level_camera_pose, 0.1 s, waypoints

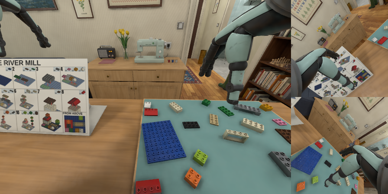R 127 89 174, 0 100 0, 5 0 100, 81, tips 13 -10 103, 18 89 104, 3 89 105. L -261 35 252, 0 100 0, -5 0 -100, 81, tips 13 10 103, 18 -89 104, 3 -90 105. Base. Head 3 15. Camera 368, -1 57 82, 100 2 0
R532522293500600500505500600081t500500500i500500500m500500500 L435509313500600500495500400081t500500500i500500500m500500500 B500500500 E500500

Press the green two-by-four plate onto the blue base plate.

R532522294500600500505500600081 B497436501 E503500
